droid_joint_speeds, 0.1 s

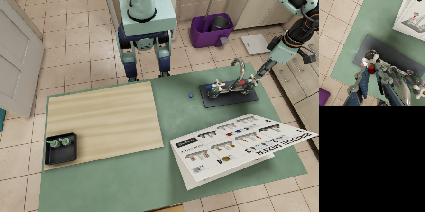R joints -40 50 9 60 -8 70 6, 487 446 1043, 0 0 -100, 67 -74 0, 17. Torso joints 431. Base. Camera 804 -71 1639, -39 8 -92, 20 98 1

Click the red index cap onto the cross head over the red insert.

[0.00, 0.07, -0.01, 0.05, -0.01, -0.12, 0.00, 0.94, 0.000, 0.000, 0.000, 0.00]
